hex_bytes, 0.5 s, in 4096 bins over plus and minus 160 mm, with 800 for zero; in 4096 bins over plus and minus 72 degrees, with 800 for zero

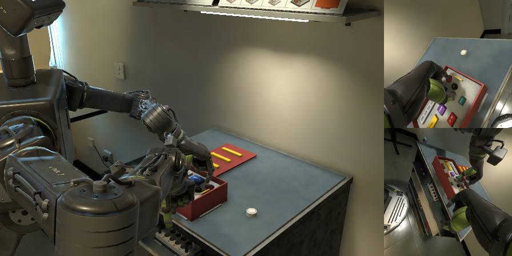R -59 536 746, 0 100 0, 14 0 99, 24, tips 15 20 124, 15 74 125, 7 44 74, -10 40 66, -22 39 60. L 7 551 937, 1 100 1, -97 1 -23, 25, tips 15 -19 124, 15 -75 125, 6 -43 74, -10 -40 66, -21 -39 60. Base. Camera 640, -1 38 92, 100 2 0

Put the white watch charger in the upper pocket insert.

800800800800800800C148008008008008008008008008008008008008008008009DA53674A7F68118AEAC08018398008017CB801800800800800800800800800800800800800
